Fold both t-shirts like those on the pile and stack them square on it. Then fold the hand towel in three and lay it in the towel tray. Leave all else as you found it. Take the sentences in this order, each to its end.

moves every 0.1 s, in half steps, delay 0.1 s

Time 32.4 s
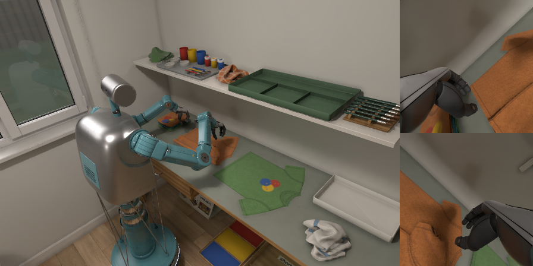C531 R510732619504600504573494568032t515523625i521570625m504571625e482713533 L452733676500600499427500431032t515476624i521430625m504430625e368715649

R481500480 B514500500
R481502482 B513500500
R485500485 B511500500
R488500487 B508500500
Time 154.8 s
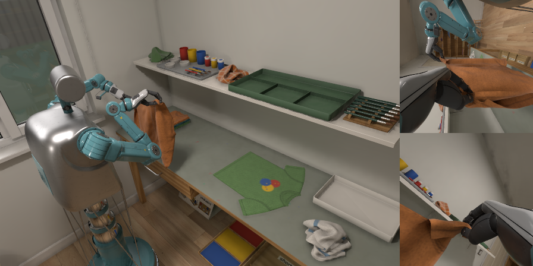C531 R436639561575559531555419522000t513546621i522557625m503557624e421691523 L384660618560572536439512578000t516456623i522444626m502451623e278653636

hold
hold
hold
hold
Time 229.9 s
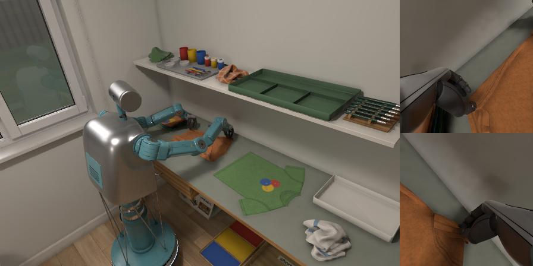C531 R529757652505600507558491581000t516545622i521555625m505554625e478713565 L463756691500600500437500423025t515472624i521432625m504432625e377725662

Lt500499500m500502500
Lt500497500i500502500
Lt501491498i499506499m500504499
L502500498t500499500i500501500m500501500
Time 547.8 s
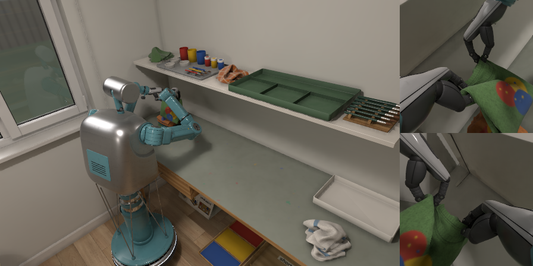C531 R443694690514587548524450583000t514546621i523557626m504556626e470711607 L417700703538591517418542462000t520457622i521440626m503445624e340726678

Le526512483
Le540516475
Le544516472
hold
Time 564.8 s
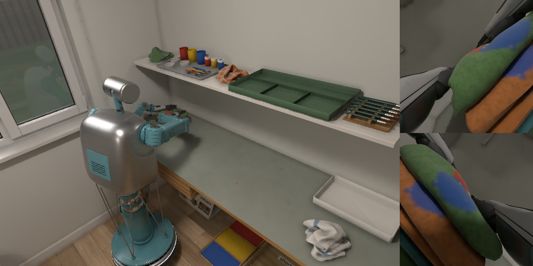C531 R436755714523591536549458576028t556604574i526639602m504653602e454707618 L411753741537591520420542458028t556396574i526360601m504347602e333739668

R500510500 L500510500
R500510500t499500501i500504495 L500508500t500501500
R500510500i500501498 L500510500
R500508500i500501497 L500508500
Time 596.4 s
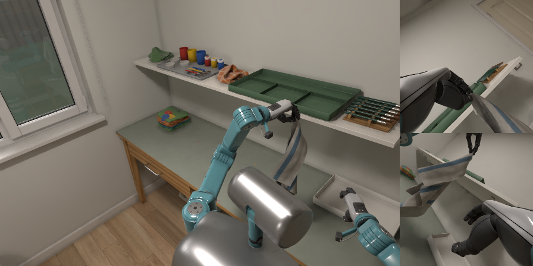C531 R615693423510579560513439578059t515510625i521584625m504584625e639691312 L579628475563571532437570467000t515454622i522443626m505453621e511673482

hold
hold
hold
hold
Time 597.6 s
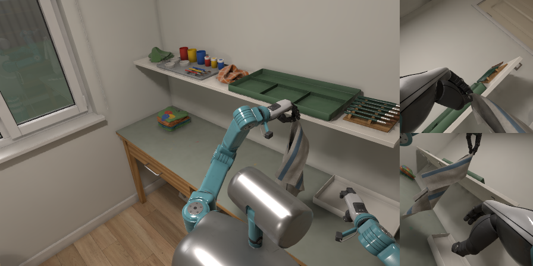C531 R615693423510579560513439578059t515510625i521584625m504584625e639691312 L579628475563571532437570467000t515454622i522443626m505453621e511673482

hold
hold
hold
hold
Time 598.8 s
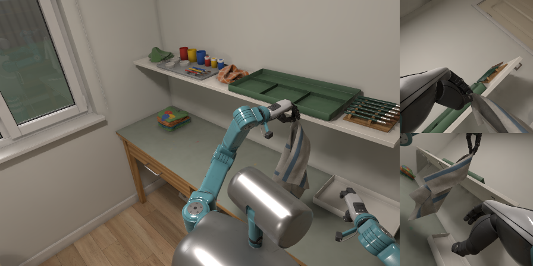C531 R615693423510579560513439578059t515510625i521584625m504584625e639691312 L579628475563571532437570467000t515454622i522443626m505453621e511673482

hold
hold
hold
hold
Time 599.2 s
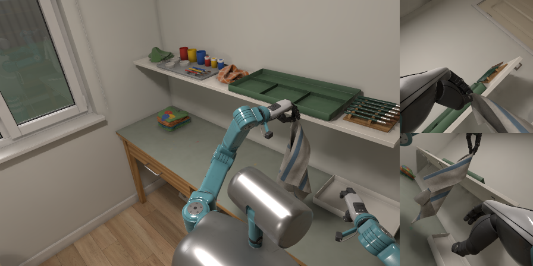C531 R615693423510579560513439578059t515510625i521584625m504584625e639691312 L579628475563571532437570467000t515454622i522443626m505453621e511673482

hold
hold
hold
hold
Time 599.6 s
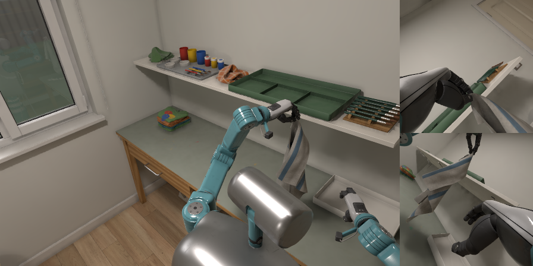C531 R615693423510579560513439578059t515510625i521584625m504584625e639691312 L579628475563571532437570467000t515454622i522443626m505453621e511673482

hold
hold
hold
hold
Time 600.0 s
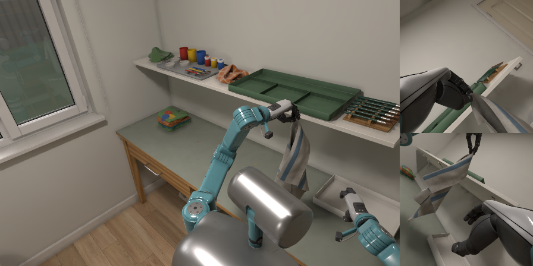C531 R615693423510579560513439578059t515510625i521584625m504584625e639691312 L579628475563571532437570467000t515454622i522443626m505453621e511673482

hold
hold
hold
hold
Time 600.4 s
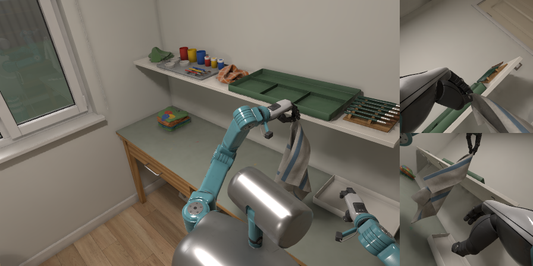C531 R615693423510579560513439578059t515510625i521584625m504584625e639691312 L579628475563571532437570467000t515454622i522443626m505453621e511673482

hold
hold
hold
hold
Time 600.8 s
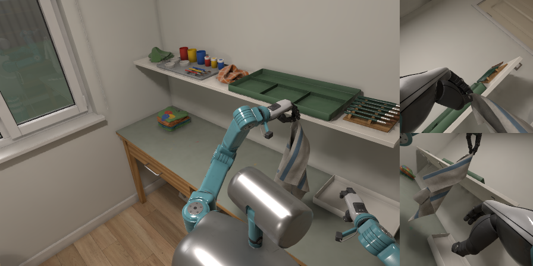C531 R615693423510579560513439578059t515510625i521584625m504584625e639691312 L579628475563571532437570467000t515454622i522443626m505453621e511673482

hold
hold
hold
hold
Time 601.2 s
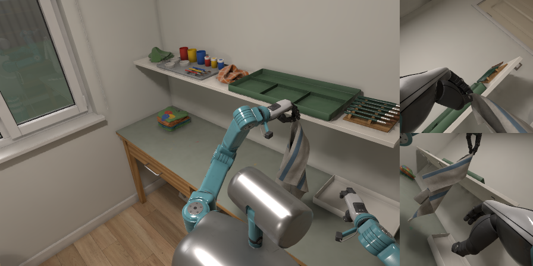C531 R615693423510579560513439578059t515510625i521584625m504584625e639691312 L579628475563571532437570467000t515454622i522443626m505453621e511673482

hold
hold
hold
hold
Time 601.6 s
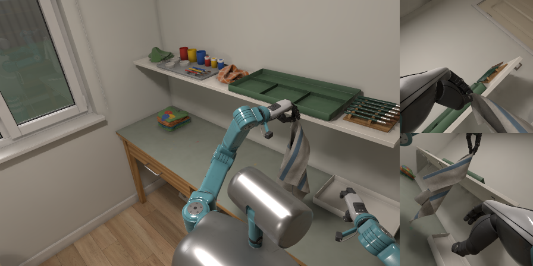C531 R615693423510579560513439578059t515510625i521584625m504584625e639691312 L579628475563571532437570467000t515454622i522443626m505453621e511673482

hold
hold
hold
hold
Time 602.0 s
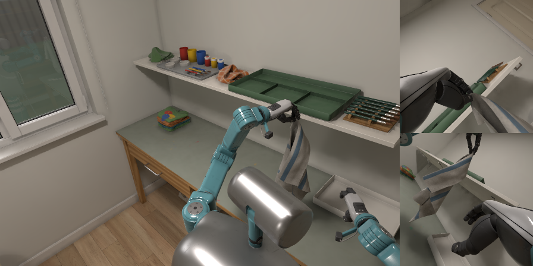C531 R615693423510579560513439578059t515510625i521584625m504584625e639691312 L579628475563571532437570467000t515454622i522443626m505453621e511673482

hold
hold
hold
hold
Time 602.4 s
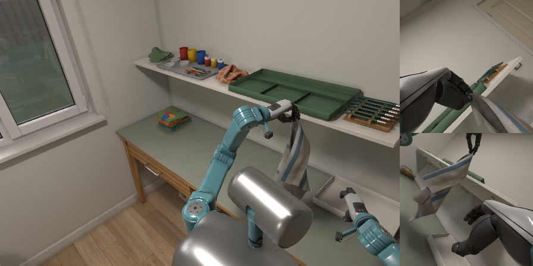C531 R615693423510579560513439578059t515510625i521584625m504584625e639691312 L579628475563571532437570467000t515454622i522443626m505453621e511673482

hold
hold
hold
hold
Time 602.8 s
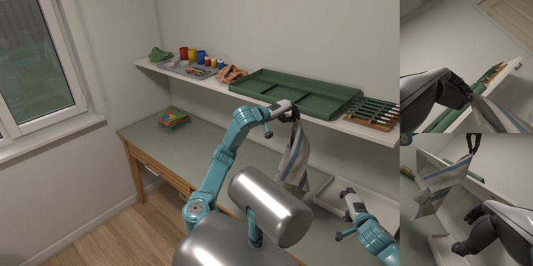C531 R615693423510579560513439578059t515510625i521584625m504584625e639691312 L579628475563571532437570467000t515454622i522443626m505453621e511673482

hold
hold
hold
hold
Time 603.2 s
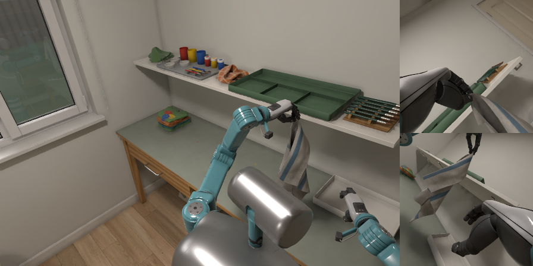C531 R615693423510579560513439578059t515510625i521584625m504584625e639691312 L579628475563571532437570467000t515454622i522443626m505453621e511673482

hold
hold
hold
hold
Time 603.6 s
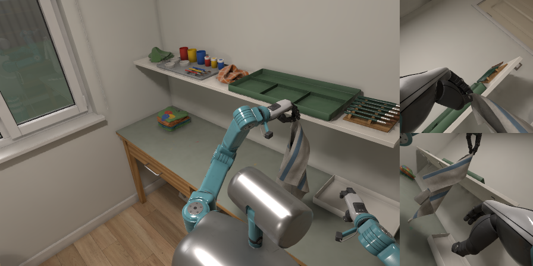C531 R615693423510579560513439578059t515510625i521584625m504584625e639691312 L579628475563571532437570467000t515454622i522443626m505453621e511673482

hold
hold
hold
hold
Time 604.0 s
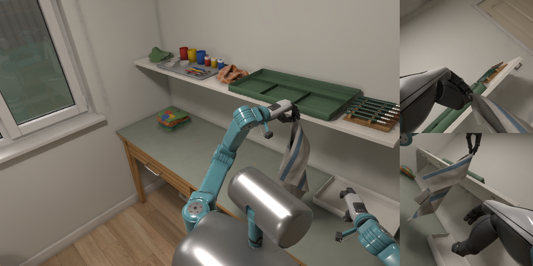C531 R615693423510579560513439578059t515510625i521584625m504584625e639691312 L579628475563571532437570467000t515454622i522443626m505453621e511673482

hold
hold
hold
hold
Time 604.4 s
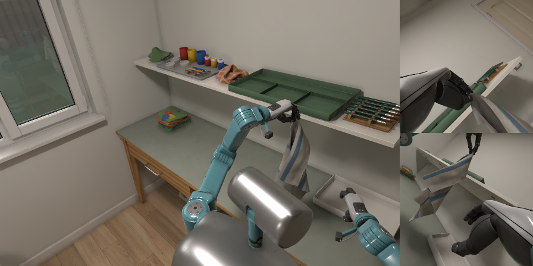C531 R615693423510579560513439578059t515510625i521584625m504584625e639691312 L579628475563571532437570467000t515454622i522443626m505453621e511673482

hold
hold
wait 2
R495496503498500508500m500499500e501490504
R492494509495500515500t500501500i500498500m500498500
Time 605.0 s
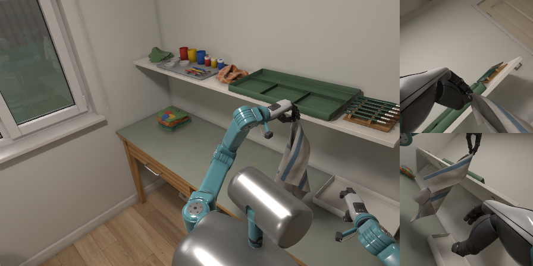C531 R615693423510579560513439578059t515510625i521584625m504584625e639691312 L579628475563571532437570467000t515454622i522443626m505453621e511673482

R487496516491498525500t500505500i500497500m500499500
R484496519490496533500t500502500i500498500m500498500
R484496519489496535500t500504500i500497500m500498500
R484496517489496535500t500510499i500493500m500495500
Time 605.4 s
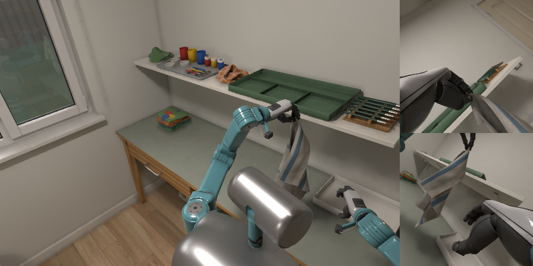C531 R612692426496583556522446581055t515512625i521582625m504583625e640689316 L579628475563571532437570467000t515454622i522443626m505453621e511673482

R484496519489496535500t500501500i500499500m500499500
R484496519491498535500t500505500i500496500m500497500
R484498519491498535500t500497500i500502500m500499500
R486498520489496535500t500499500i501500500m500498500
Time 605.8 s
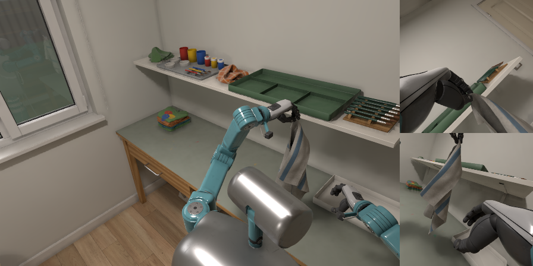C531 R608691430473583549532460586047t515517624i521578625m504580625e640688322 L579628475563571532437570467000t515454622i522443626m505453621e511673482

R486496520489496535500t500498500i500501500
R486496520489498535500t500501500i500499500m500498500
R486500518489498535500t500504500i500497500m500499500e498502522
R486500520491498535500t500501500i500498500m500499500e498504520
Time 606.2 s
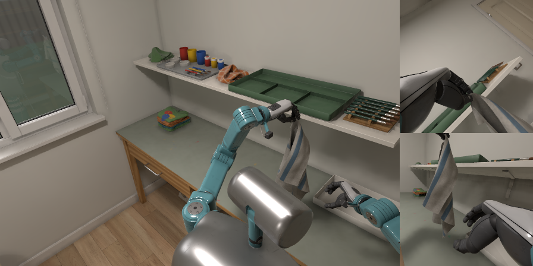C531 R604690433451577542539476589046t515516624i521578625m504578625e640689328 L579628475563571532437570467000t515454622i522443626m505453621e511673482

R488500518495504536500t500504500i500497500m500499500
R488502518497510536500t500499500i500499500m499500500
R488502518499512536500t500499500m500499500
R486502518499512536500t500499500m500498500
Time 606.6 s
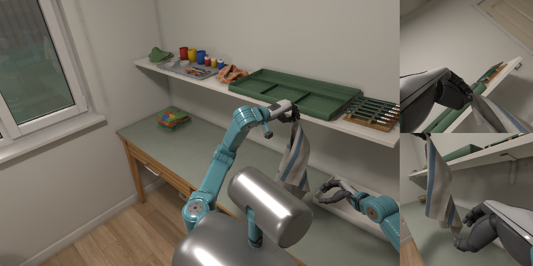C531 R601690437434563540545491589041t515519624i521575625m504577625e640691331 L579628475563571532437570467000t515454622i522443626m505453621e511673482

R486502518499514538500
R485502515497514538500t500501500i500499500
R485502513497514536500t500504500i500497500
R487502516499514536500t500502500i500499500m500499500
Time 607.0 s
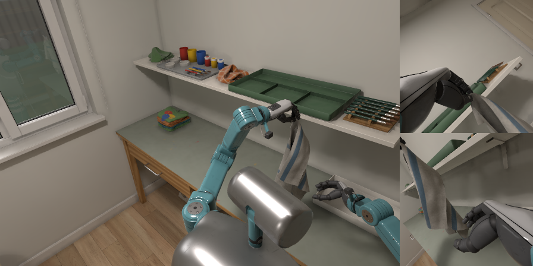C531 R597690441423544546554506584041t515518624i521575625m504575625e639696333 L579628475563571532437570467000t515454622i522443626m505453621e511673482

R489504516499514538500t500504500i500497500m500498500
R487504516499512538500t500501500i500499500
R486504518499512536500
R486506518499514536500
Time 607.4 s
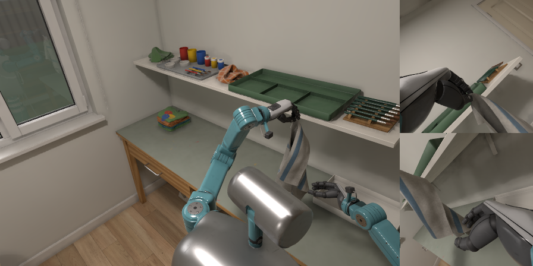C531 R594689445418523553558523578035t515522624i521572625m504573625e637701334 L579628475563571532437570467000t515454622i522443626m505453621e511673482

R487504514498512530500
R490504508500508522500
R495502505500504512500
hold
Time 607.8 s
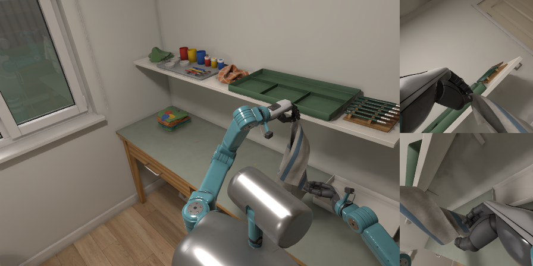C531 R592690448420505560557536574036t515522624i521572625m504573625e635707337 L579628475563571532437570467000t515454622i522443626m505453621e511673482

hold
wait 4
R495500505m500499500
R489498512m500501500
R484498521t500501500i500499500m500499500e497496524
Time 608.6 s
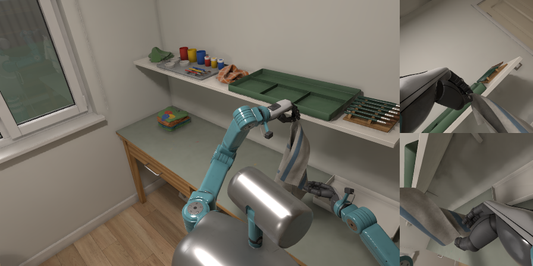C531 R591690449420504560557537573035t515522624i521572625m504572625e635708337 L579628475563571532437570467000t515454622i522443626m505453621e511673482

R480498527m500501500
R481498525500498500500t500504499i500497499m500499500
R481498523500494500500t500501500i500499500m500498500
R480500519500492500500t500503500i500498500m500499500
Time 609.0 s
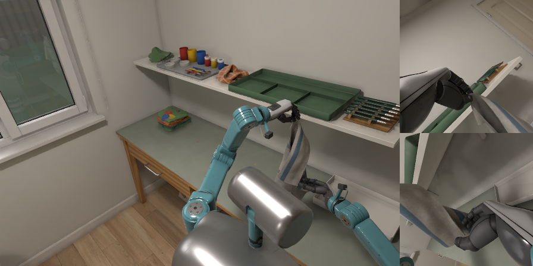C531 R587689453420504560556537574033t515523624i521570625m504573625e634707343 L579628475563571532437570467000t515454622i522443626m505453621e511673482

R477502514500494500500t500499500i500501500m500499500
R480502510500494500500i500501500
R486502508
R493500503502498500500
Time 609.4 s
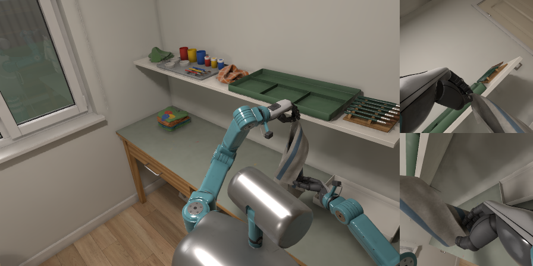C531 R583690457417504555553538576032t515524624i521570625m504571625e632707348 L579628475563571532437570467000t515454622i522443626m505453621e511673482

hold
hold
hold
hold
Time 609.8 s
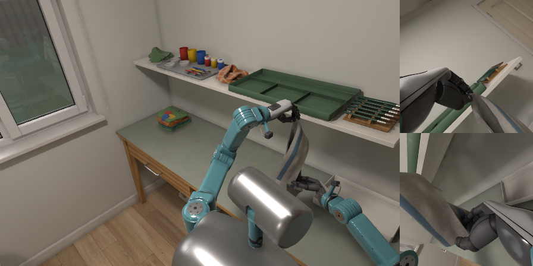C531 R582690457416503555552537577032t515523624i521570625m504571625e632708348 L579628475563571532437570467000t515454622i522443626m505453621e511673482

hold
hold
hold
hold
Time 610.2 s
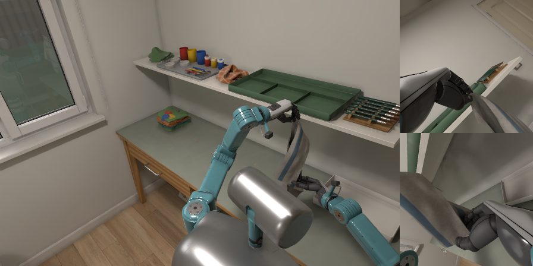C531 R582690457416503555552537577032t515523624i521570625m504571625e632708348 L579628475563571532437570467000t515454622i522443626m505453621e511673482

hold
hold
hold
hold
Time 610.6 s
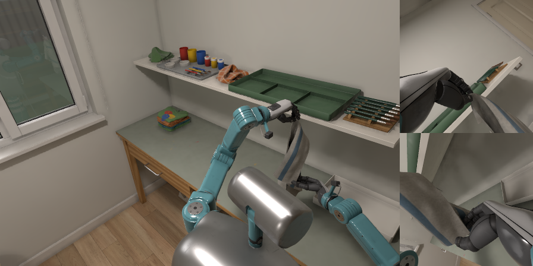C531 R582690457416503555552537577032t515523624i521570625m504571625e632708348 L579628475563571532437570467000t515454622i522443626m505453621e511673482

hold
hold
hold
hold
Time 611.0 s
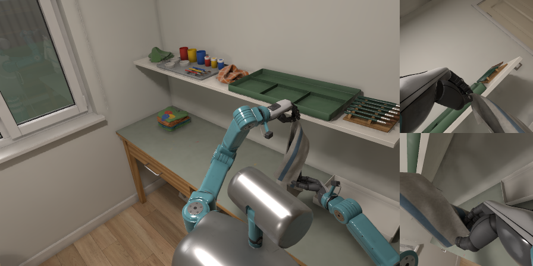C531 R582690457416503555552537577032t515523624i521570625m504571625e632708348 L579628475563571532437570467000t515454622i522443626m505453621e511673482

hold
hold
hold
hold
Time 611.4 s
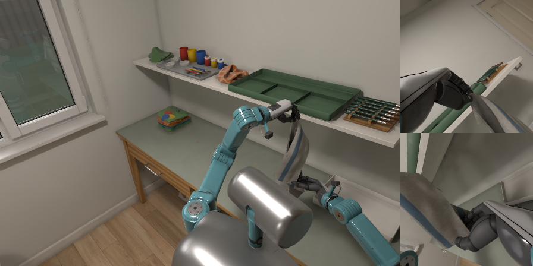C531 R582690457416503555552537577032t515523624i521570625m504571625e632708348 L579628475563571532437570467000t515454622i522443626m505453621e511673482

hold
hold
hold
hold
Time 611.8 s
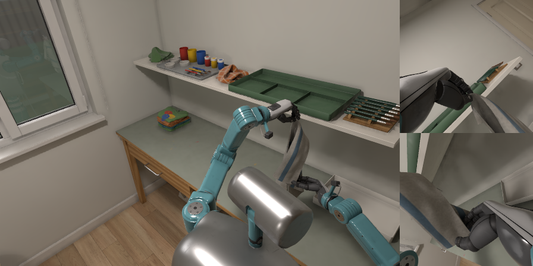C531 R582690457416503555552537577032t515523624i521570625m504571625e632708348 L579628475563571532437570467000t515454622i522443626m505453621e511673482

hold
hold
hold
hold
